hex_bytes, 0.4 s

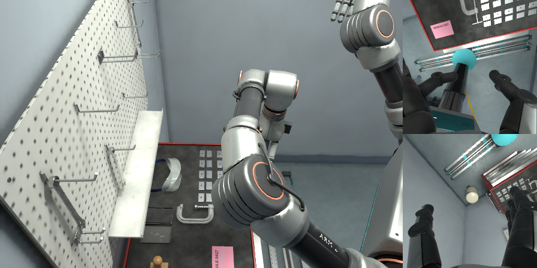R 499 451 1054, 0 100 0, -53 0 -85, 126, tips 0 -75 145, 23 74 147, 0 74 147, -23 74 147. L 184 688 610, -5 100 -3, 32 4 95, 52, tips 0 43 142, 23 -102 129, 0 -27 131, -23 -102 129. Base. Camera 1088, 0 71 71, 100 0 0

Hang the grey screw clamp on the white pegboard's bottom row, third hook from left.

8008008008008008000008008008008008008008008008008008008009DA877C45833821704C0A80075D78A800800800800810804800800800800800800
